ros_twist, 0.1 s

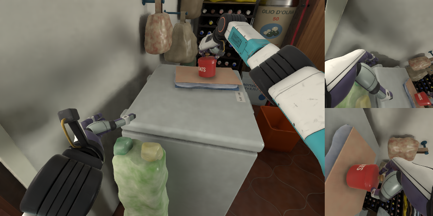R 757 -581 133, 28 -60 -75, 87 48 -6, 25, tips 15 20 122, 14 84 122, 6 36 85, -8 31 76, -18 32 67. L 493 -62 128, 57 -80 -16, -73 -59 34, 93, tips 15 10 122, 21 -103 119, 4 -105 123, -13 -106 119, -28 -101 98. Camera 146 -37 393, 73 -34 -59, -43 -90 0

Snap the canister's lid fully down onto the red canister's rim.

right_twist: {linear: {x: 0.001, y: 0.005, z: 0.003}, angular: {x: 0.00, y: 0.00, z: 0.01}}
right_gripper: {position: 0.012}
right_thumb: {thumb_x: 0.000, thumb_y: 0.000, thumb_z: 0.000}
right_index: {index_x: 0.001, index_y: -0.012, index_z: 0.001}
right_middle: {middle_x: 0.001, middle_y: 0.001, middle_z: -0.020}
right_ring: {ring_x: -0.003, ring_y: -0.008, ring_z: -0.010}
right_little: {little_x: 0.010, little_y: 0.002, little_z: -0.017}
left_twist: {linear: {x: 0.005, y: 0.007, z: 0.000}, angular: {x: 0.00, y: 0.00, z: 0.01}}
left_gripper: {position: 0.093}
left_thumb: {thumb_x: 0.000, thumb_y: 0.000, thumb_z: 0.000}
left_index: {index_x: 0.000, index_y: 0.000, index_z: 0.000}
left_middle: {middle_x: 0.000, middle_y: 0.000, middle_z: 0.000}
left_ring: {ring_x: 0.000, ring_y: 0.000, ring_z: 0.000}
left_little: {little_x: 0.000, little_y: 0.000, little_z: 0.000}
